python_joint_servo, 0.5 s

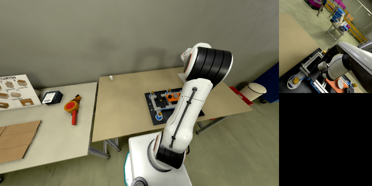R joints 32 24 94 -60 107 105, 414 -354 136, 1 1 -100, -96 -27 -1, 38, tips 21 37 177, 34 96 178, 9 96 178, -14 57 92, -31 56 82. Torso joints 514. Base. Camera 17 141 726, 62 -12 -78, -19 -98 0
arm.servo_j([0.563, 0.423, 1.648, -1.048, 1.864, 1.835])
arm.gripper.move(0.038)
arm.move_thumb(0.021, 0.037, 0.177)
arm.move_index(0.034, 0.096, 0.178)
arm.move_middle(0.009, 0.096, 0.178)
arm.move_ring(-0.014, 0.057, 0.092)
arm.move_little(-0.031, 0.056, 0.082)
torso.move(0.514)
base.move(0.000, 0.000, 0.000)

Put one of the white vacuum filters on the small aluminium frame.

arm.servo_j([0.536, 0.091, 2.090, -1.101, 1.119, 1.507])
arm.move_ring(-0.014, 0.058, 0.093)
arm.move_little(-0.030, 0.055, 0.084)
